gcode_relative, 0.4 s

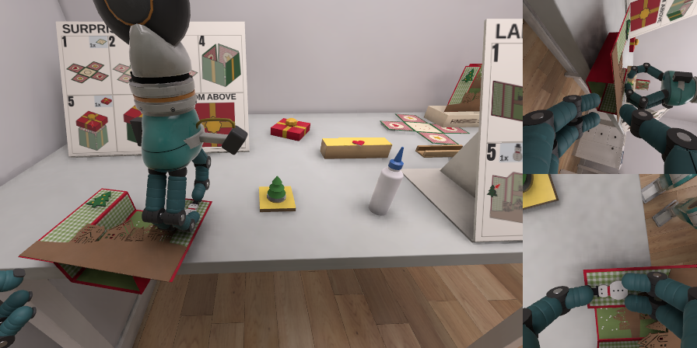R 439 -40 40, -1 1 -100, -85 53 1, 27, tips 0 -24 130, 12 19 131, -12 21 131. L 382 140 48, 36 -90 -26, 10 -25 96, 20, tips 0 19 146, 12 -18 146, -12 -18 147. Base. Head -24 34. Camera 189 -36 258, 76 -34 -56, -41 -91 0

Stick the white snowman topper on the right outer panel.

T1 G91 G1 X0.0 Y0.0 Z0.0 A0.0 B0.0 C0.0 S35.6
T1 M100 (thumb) 0.0 -7.6 0.8
T1 M100 (index) 0.0 5.8 0.4
T1 M100 (middle) 0.0 8.5 1.4
